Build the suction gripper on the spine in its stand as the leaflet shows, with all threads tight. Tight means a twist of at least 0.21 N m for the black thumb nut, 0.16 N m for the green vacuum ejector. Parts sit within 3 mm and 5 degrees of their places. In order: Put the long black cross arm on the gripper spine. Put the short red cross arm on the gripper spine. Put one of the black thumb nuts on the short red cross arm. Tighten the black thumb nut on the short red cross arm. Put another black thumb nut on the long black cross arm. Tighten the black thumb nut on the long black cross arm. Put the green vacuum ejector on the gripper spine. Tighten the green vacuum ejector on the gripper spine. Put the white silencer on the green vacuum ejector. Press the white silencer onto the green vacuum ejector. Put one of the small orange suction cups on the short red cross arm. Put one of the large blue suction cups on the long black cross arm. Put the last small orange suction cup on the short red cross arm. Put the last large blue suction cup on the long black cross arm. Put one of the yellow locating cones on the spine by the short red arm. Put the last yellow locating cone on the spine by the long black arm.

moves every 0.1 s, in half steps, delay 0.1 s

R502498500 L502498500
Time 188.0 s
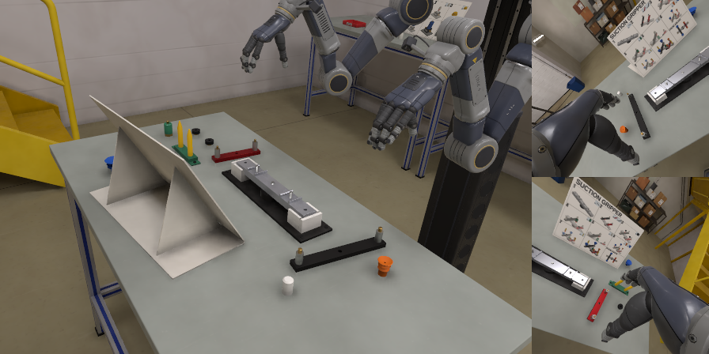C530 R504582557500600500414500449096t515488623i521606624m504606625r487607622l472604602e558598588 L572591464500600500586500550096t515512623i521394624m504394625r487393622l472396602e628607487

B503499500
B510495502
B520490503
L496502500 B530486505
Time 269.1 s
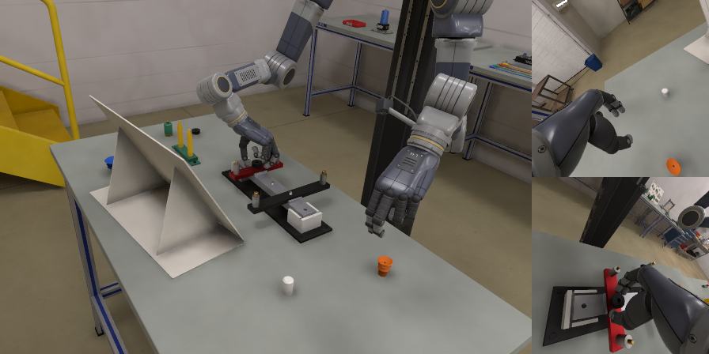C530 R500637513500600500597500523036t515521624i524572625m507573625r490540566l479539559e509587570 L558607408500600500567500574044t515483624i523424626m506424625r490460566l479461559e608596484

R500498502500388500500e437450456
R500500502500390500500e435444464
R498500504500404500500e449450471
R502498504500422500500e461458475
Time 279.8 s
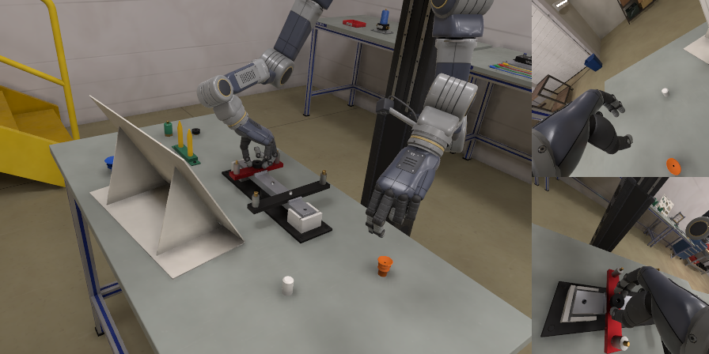C530 R500636513500600500600500509025t515526624i524565626m506566625r490541566l478539559e511588572 L558607408500600500567500574044t515483624i523424626m506424625r490460566l479461559e608596484

R500500502500578500500t501511497i499495498m500492498r500500497l501500498
R500500502500596500500t502512497m500493498
R500500502500604500500t502513497i499494498m500493498r500500497l501500497
R500498502500602500500t502514496i499493498m500492497r500500497
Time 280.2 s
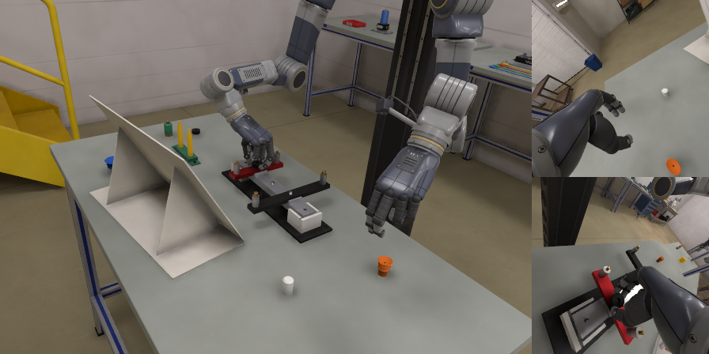C530 R500637513500600500583500444021t514528624i524565625m506564625r490540563l479539557e526594579 L558607408500600500567500574044t515483624i523424626m506424625r490460566l479461559e608596484

R502498500500588502500t503516496i498492498m500491497r500500497l500500498
R502498500500568502500t503518494i498491497m499490496r500500497l500500498
R500498500500538500500t503519494i498490497r500500497l500501498
Ri499491497l500501498
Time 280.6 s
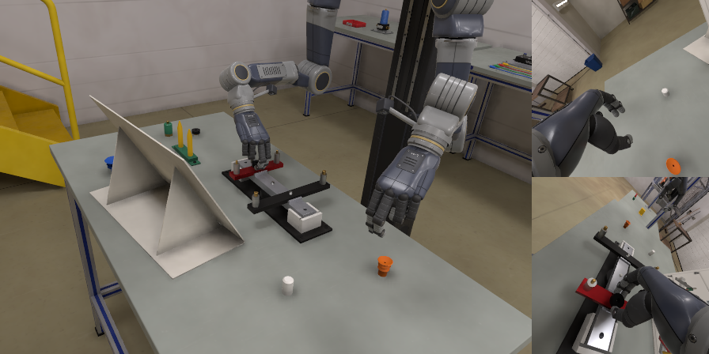C530 R499637513500600500546500411021t515528624i523564625m506563625r490540560l479540555e540596583 L558607408500600500567500574044t515483624i523424626m506424625r490460566l479461559e608596484

Rm500491496r500501497l500501498
hold
R502498502500506500500
R502498502500536500500r499501499l500501499
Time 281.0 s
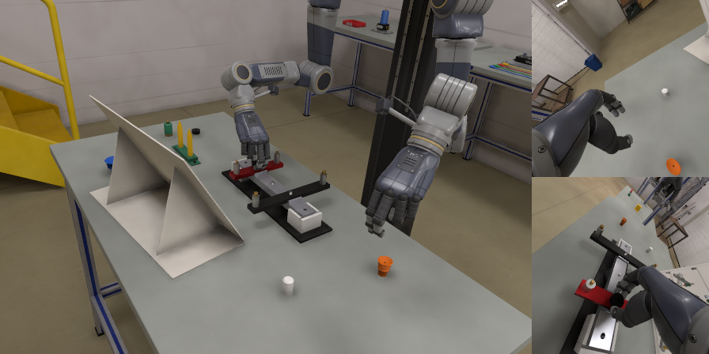C530 R499637513500600500543500410020t515528624i524564625m506562625r490541557l478541552e542596583 L558607408500600500567500574044t515483624i523424626m506424625r490460566l479461559e608596484

R502498500500570500500
R502498500500586502500
R502498502500582502500r500501499
R500498500498550500500
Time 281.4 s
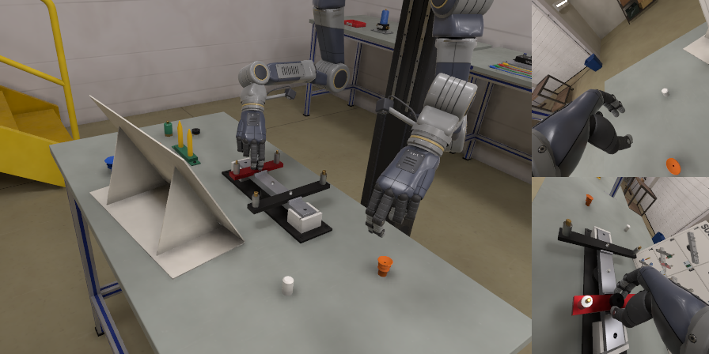C530 R499637513500600500488500401020t514528624i524564625m506563625r490542556l478542551e558595587 L558607408500600500567500574044t515483624i523424626m506424625r490460566l479461559e608596484

R500498500498518500500
hold
hold
R502498500500522500500
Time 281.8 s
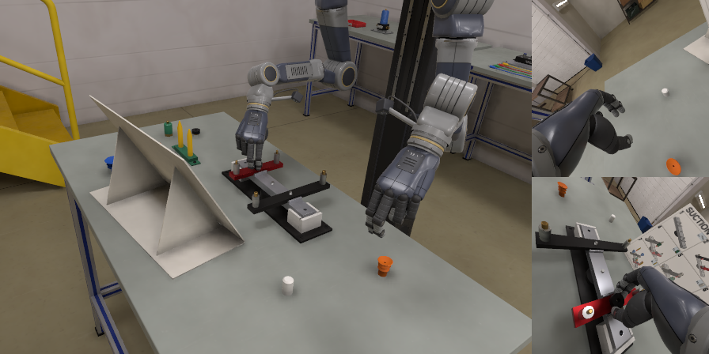C530 R499637513500600500480500402020t513528624i524564625m506563625r490543556l478542551e560595588 L558607408500600500567500574044t515483624i523424626m506424625r490460566l479461559e608596484

R502498502502546500500e536490503
R502498502502556500500
R500498502500552502500t507519494
R500498502498532502500
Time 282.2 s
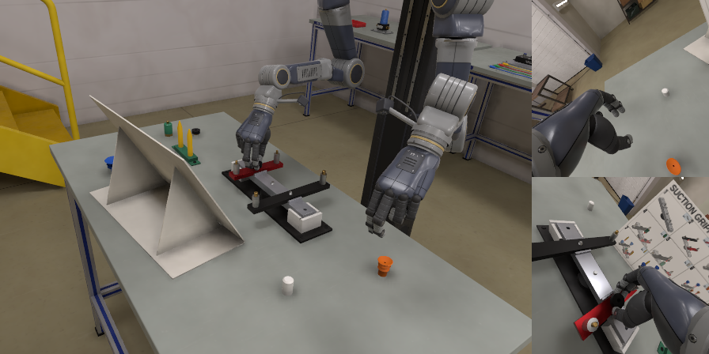C530 R499637513500600501447500415020t511528624i524563625m506563625r490543556l478542551e568592588 L558607408500600500567500574044t515483624i523424626m506424625r490460566l479461559e608595484

hold
R500498502500504500500t510520494m500490496
hold
hold
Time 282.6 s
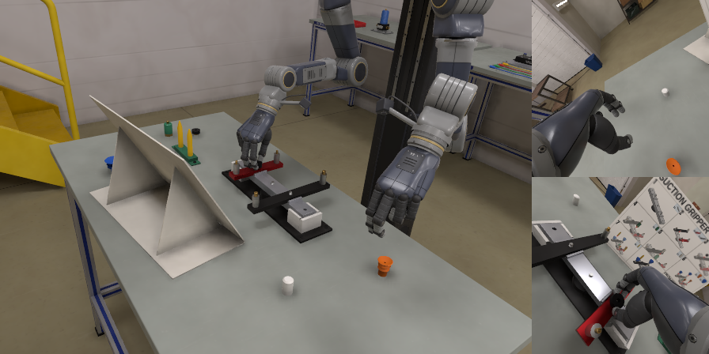C530 R499637513500600500443500418020t511528624i524563625m506563625r490543556l478542551e569592588 L558607408500600500567500574044t515483624i523424626m506424625r490460566l479461559e608595484

R500500502500524500500
R502500502500548500500
R502500502500556500500t511520494
R502500502500552500500
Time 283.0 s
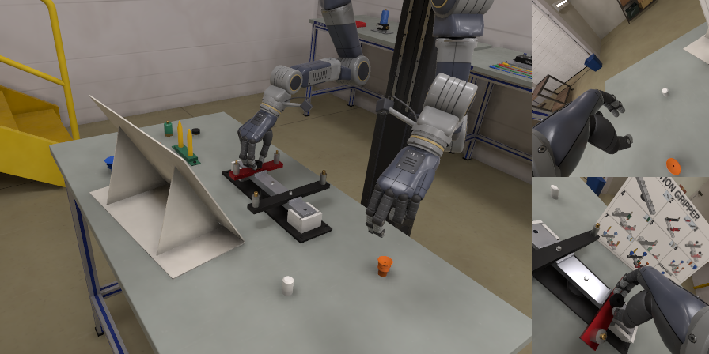C530 R499637513500600500423500436020t510528624i524563624m507564625r490543556l478542551e572591588 L558607408500600500567500574044t515483624i523424626m506424625r490460566l479461559e608595484

R502498502500534500500
Rt514521494m499488495
hold
Rt515521493
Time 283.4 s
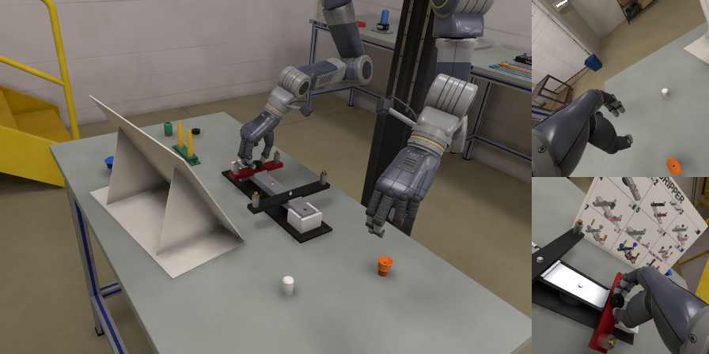C530 R499637513500600500415500448021t510528624i524563624m507564625r490543556l478542551e572591587 L558607408500600500567500574044t515483624i523424626m506424625r490460566l479461559e608595484

hold
hold
R500500502500506500500t508511498i499496499m499494498
R500500502500508500500t498500500i500499500m500499500
R500498504500508500500t494498500i500502500m500501500
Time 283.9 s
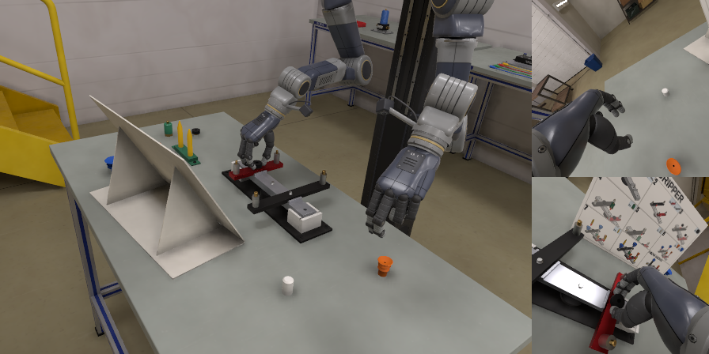C530 R499637513500600500413500450022t514527624i524563625m507565626r490543556l478542551e572591586 L558607408500600500567500574044t515483624i523424626m506424625r490460566l479461559e608595484

R500500504500506500500t496498500i500503500m500502500
R500500504500504500500t498497499i500505500m500503499
Rt500493500i500508501m500508500r500499502l500499501
Rt502495500r500497503l500500503
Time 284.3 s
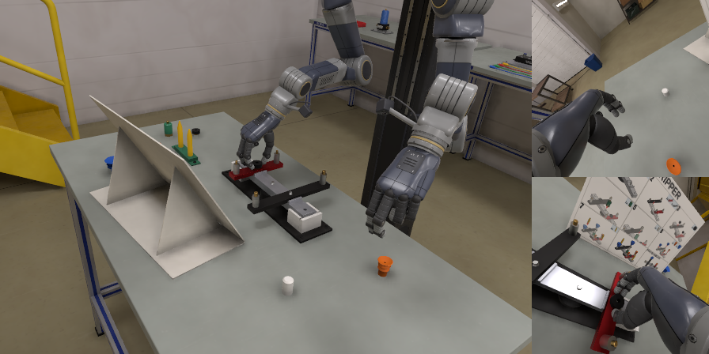C530 R499637513500600500412500453032t511522624i524569625m507570625r490542556l478542551e572591586 L558607408500600500567500574044t515483624i523424626m506424625r490460566l479461559e608595484

Rt503497500r500498506l500499504
R502496502t503498500i499504500m499503500r500499504
R500478506t502496501i499505500m499504500l501498504e502500496
R494460514r500500502e502500494
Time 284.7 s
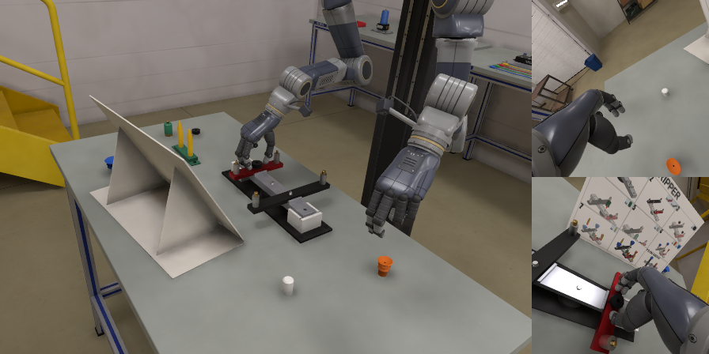C530 R499635513500600500412500453043t514518624i524575625m506576626r490540562l478540556e572591586 L558608408500600500567500574044t515483624i523424626m506424625r490460566l479461559e608596484

R473462545500498500500t501498500r500500502l501499503
R454476581r500500502
R443486599498496500500r500500502
R441494602500494500500r500500502l500500501
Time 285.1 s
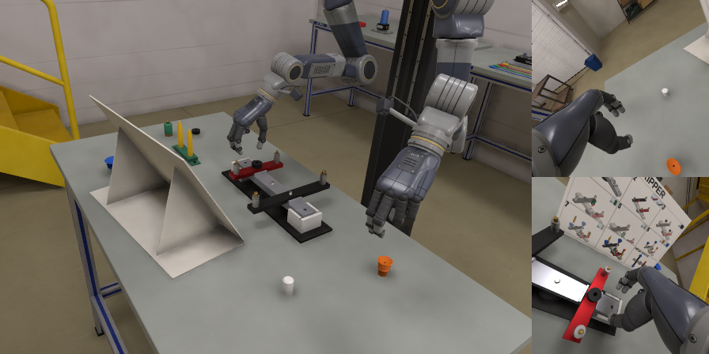C530 R490629527500600500413500451047t515516624i523577625m506578626r490540564l479539559e576590585 L558607408500600500567500574044t515483624i523424626m506424625r490460566l479461559e608596484

R441498600500494500500
R441502596500492500500
R441502594500492500500
R443504595500492500500
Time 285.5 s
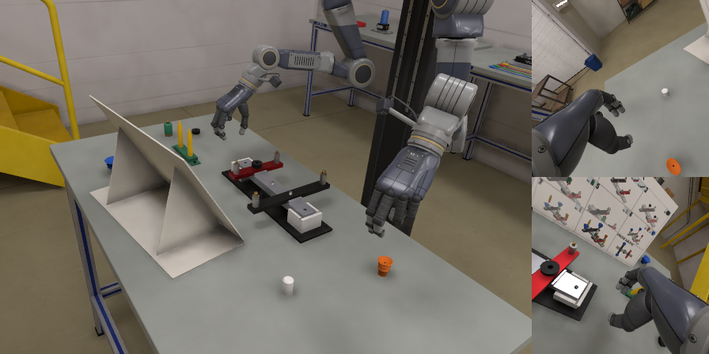C530 R477629548500600500416500446047t515516624i523577625m506578626r490540566l478539560e571592583 L558607408500600500567500574044t515483624i523424626m506424625r490460566l479461559e608596484

R441504596500492500500
R439506596502492500500
R439506596502494500500
R443506599500494500500
